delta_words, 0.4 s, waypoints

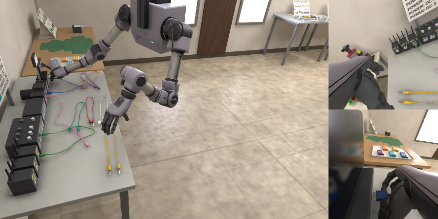R -814 867 1578, -44 90 0, 3 1 100, 6, tips 12 31 107, 22 59 110, 5 45 63, -12 43 56, -28 40 51. L -173 635 783, 0 100 0, 72 0 70, 96, tips 15 12 123, 26 -106 124, 5 -106 125, -16 -106 122, -40 -102 103. Base. Camera 897, 4 57 82, 100 -6 0

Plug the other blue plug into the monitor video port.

R left 2 up 1 near 1 close 6t506518492i498481488m500500500r500500500l500500500 L right 0t500500500i500500500m500500500l500500500 B500500500
